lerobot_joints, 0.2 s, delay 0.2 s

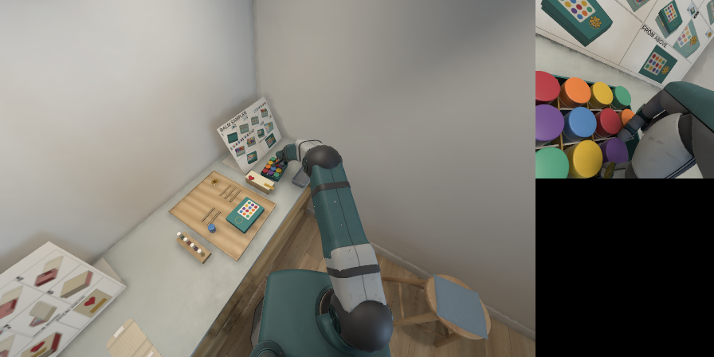R joints -17 63 70 9 -11, 741 221 44, 5 -10 -99, 90 43 0, 16, tips 15 25 124, 16 67 125, 6 45 65. Torso joints 689. Base. Head 9 51. Camera 15 185 815, 62 10 -78, 16 -99 0
{"j1.pos": -17.3, "j2.pos": 63.4, "j3.pos": 70.2, "j4.pos": 9.1, "j5.pos": -10.6, "grip.pos": 17, "thumb_x.pos": 15.2, "thumb_y.pos": 24.9, "thumb_z.pos": 123.9, "index_x.pos": 15.6, "index_y.pos": 67.2, "index_z.pos": 125.4, "middle_x.pos": 6.2, "middle_y.pos": 44.8, "middle_z.pos": 64.5, "t1.pos": 689.2, "forward.pos": 0.0, "left.pos": 0.0, "turn_left.pos": 0.0, "pan.pos": 9.1, "tilt.pos": 51.0}

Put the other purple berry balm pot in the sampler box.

{"j1.pos": -17.2, "j2.pos": 63.5, "j3.pos": 70.1, "j4.pos": 9.1, "j5.pos": -10.6, "grip.pos": 22, "thumb_x.pos": 15.0, "thumb_y.pos": 21.3, "thumb_z.pos": 124.0, "index_x.pos": 15.3, "index_y.pos": 70.6, "index_z.pos": 125.6, "middle_x.pos": 6.2, "middle_y.pos": 44.9, "middle_z.pos": 64.6, "t1.pos": 689.2, "forward.pos": 0.0, "left.pos": 0.0, "turn_left.pos": 0.0, "pan.pos": 9.1, "tilt.pos": 51.0}
